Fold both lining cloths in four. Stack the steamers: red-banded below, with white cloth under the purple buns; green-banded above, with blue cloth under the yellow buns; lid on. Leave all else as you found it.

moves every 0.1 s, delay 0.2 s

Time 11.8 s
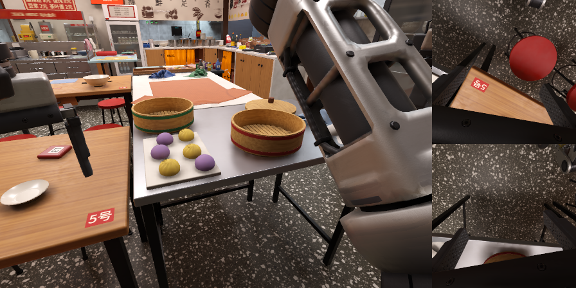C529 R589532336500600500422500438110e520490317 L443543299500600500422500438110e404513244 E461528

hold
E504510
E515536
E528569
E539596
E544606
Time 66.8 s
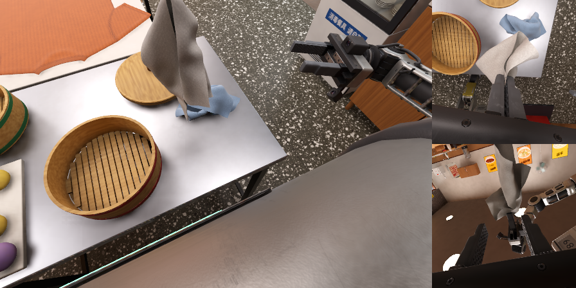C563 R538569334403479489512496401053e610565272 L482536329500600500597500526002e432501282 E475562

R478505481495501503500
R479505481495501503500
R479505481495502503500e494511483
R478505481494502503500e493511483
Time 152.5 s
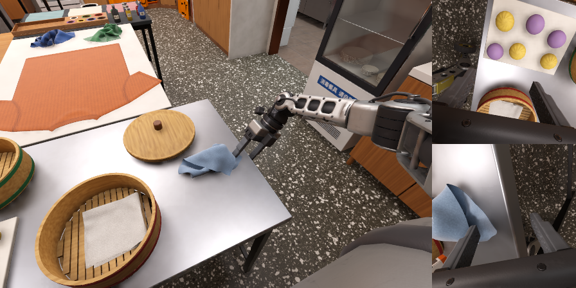C549 R522637358446580475573560533075e581561314 L378573252500600500458500591080e378528180 E476548

R500503500
R500502500
R500502500
R500503500
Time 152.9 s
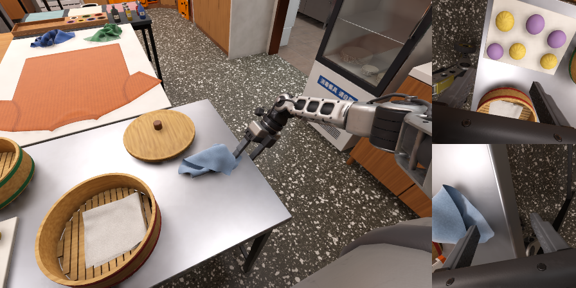C549 R523639358446580475573560533075e580562314 L378573252500600500458500591080e379528180 E476548

R500503500
R500503500
R500503500
R500502500
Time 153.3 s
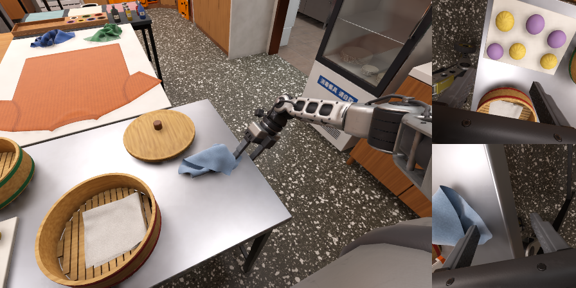C549 R523640358446580475573560533075e580562314 L378573252500600500458500591080e379528180 E476548

R500502500
R500503500
R500503500
R500503500
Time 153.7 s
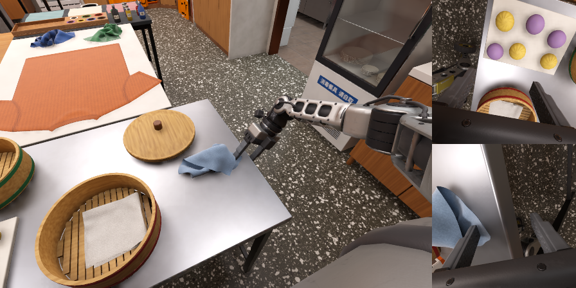C549 R522641358446580475573560533075e579563314 L378573252500600500458500591080e379528180 E476548

R500504500
R500500500
hold
hold
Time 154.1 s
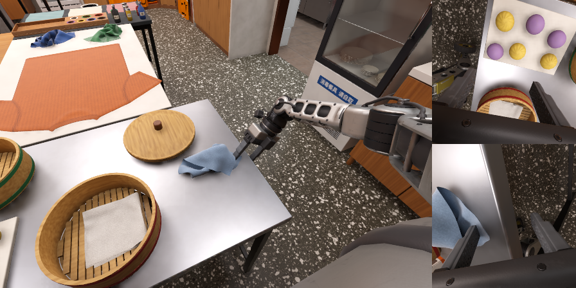C549 R522641358445580475572560533076e578563314 L378573252500600500458500591080e379528180 E476548

hold
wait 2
R502501500
R503502501
R504502501
